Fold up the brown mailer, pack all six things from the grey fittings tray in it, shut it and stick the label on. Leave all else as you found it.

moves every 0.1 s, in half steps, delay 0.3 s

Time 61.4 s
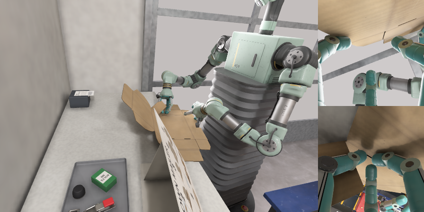C527 R521639500499579439599511512011t500484647i508506644m487508647e576609576 L561634493474559576407505464065t500541647i535480647m464480647e629617404

R508492496i529509508 L504454426488514502500t500497499i496501499m504502499
R526488505i530509508 L505466394482520504500t500487497i483509495m516509495
R548486515 L505470380480522504500t500496500i495502500m504502500
R569482534i525510506 L507474370480524504500t500497501i497501501
R581478546t500497500i524512504m498501500 L509476366480524504500t500494499i492504498m508505498
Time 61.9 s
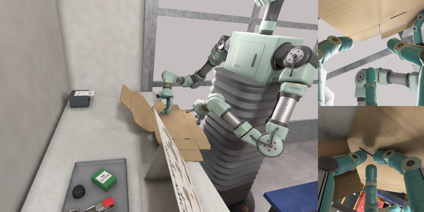C527 R521637499499579438599511512014t500485647i512506646m487508647e576609576 L561627486476562575405503468054t500535646i532482646m470483646e625614399

R577472552504492500500t500487500i527518501m490505500e547480555 L511480362480524504500t500501501i501499501m499499501
R567466548506482502500t500484500i526519497m487507500 L511482360480524504500m498499501
R559464545510474506500t500488500i519516496 L509486360480524502500t500504501i505497502
R559464543510470508500t500495500i509507496 L507490360480524504500
R563468544512470508500i493500499 L509496366478524503500
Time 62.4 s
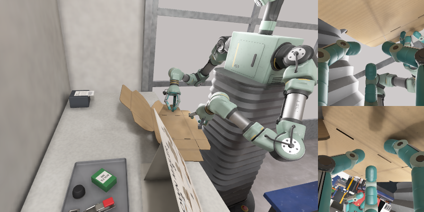C527 R534633506499579439598511514039t500478647i537514651m482510647e585607584 L563623459486572568401496484037t500527646i522487645m478487645e623600377

R567472544512470508500i481492500 L511502374478524503500
R567480542512470508500i479491500 L513512386478524503500
R565490538510470508500i484492500e515462542 L512522400480522502500
R553506527510470506500i491496499e505472528 L510532424480522504500
R540518517510470506500e496480516 L509540450480522504500
